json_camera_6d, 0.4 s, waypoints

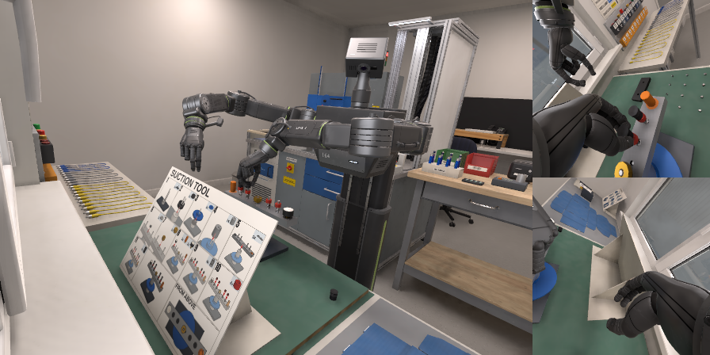R -214 -35 848, -8 96 27, 13 28 -95, 26, tips 13 20 105, 20 59 106, 5 59 105, -8 34 55, -18 32 50. L -59 18 907, -9 95 29, 98 4 17, 10, tips 13 -27 105, 20 -49 106, 5 -49 105, -9 -36 47, -18 -35 42. Base. Camera 1273, 8 -96 -27
{"right": {"position": [-0.214, -0.035, 0.848], "rotation": [0.989, 0.040, 0.144, 0.128, 0.279, -0.952], "gripper": 0.026, "thumb": [0.013, 0.020, 0.105], "index": [0.020, 0.059, 0.106], "middle": [0.005, 0.059, 0.105], "ring": [-0.008, 0.034, 0.055], "little": [-0.018, 0.032, 0.050]}, "left": {"position": [-0.059, 0.018, 0.907], "rotation": [-0.152, -0.297, 0.943, 0.984, 0.041, 0.172], "gripper": 0.010, "thumb": [0.013, -0.027, 0.105], "index": [0.020, -0.049, 0.106], "middle": [0.005, -0.049, 0.105], "ring": [-0.009, -0.036, 0.047], "little": [-0.018, -0.035, 0.042]}, "base": [0.000, 0.000, 0.000]}

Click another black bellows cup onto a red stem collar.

{"right": {"position": [-0.213, -0.035, 0.847], "rotation": [0.989, 0.040, 0.145, 0.128, 0.280, -0.951], "gripper": 0.026, "thumb": [0.013, 0.020, 0.105], "index": [0.020, 0.059, 0.106], "middle": [0.005, 0.059, 0.105], "ring": [-0.008, 0.034, 0.055], "little": [-0.018, 0.032, 0.050]}, "left": {"position": [-0.058, 0.019, 0.902], "rotation": [-0.147, -0.288, 0.946, 0.985, 0.045, 0.167], "gripper": 0.000, "thumb": [0.013, -0.036, 0.102], "index": [0.019, -0.042, 0.104], "middle": [0.006, -0.045, 0.103], "ring": [-0.009, -0.035, 0.047], "little": [-0.018, -0.035, 0.042]}, "base": [0.000, 0.000, 0.000]}
